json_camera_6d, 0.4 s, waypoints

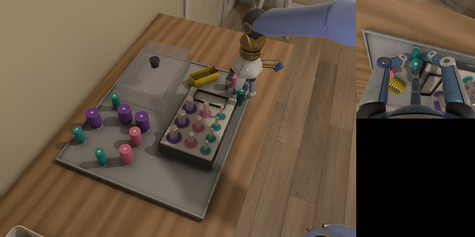R 205 -87 990, 1 64 77, -63 60 -49, 26, tips 0 -20 147, 19 11 147, -18 10 147. Base. Camera 780, -1 -64 -77
{"arm": {"position": [0.205, -0.087, 0.990], "rotation": [0.776, 0.481, -0.408, -0.631, 0.601, -0.491], "gripper": 0.026, "thumb": [0.000, -0.020, 0.147], "index": [0.019, 0.011, 0.147], "middle": [-0.018, 0.010, 0.147]}, "base": [0.000, 0.000, 0.000]}

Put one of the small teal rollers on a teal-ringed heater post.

{"arm": {"position": [0.204, -0.092, 0.982], "rotation": [0.776, 0.481, -0.408, -0.631, 0.601, -0.491], "gripper": 0.006, "thumb": [0.000, -0.008, 0.143], "index": [0.007, 0.004, 0.141], "middle": [-0.005, 0.003, 0.141]}, "base": [0.000, 0.000, 0.000]}
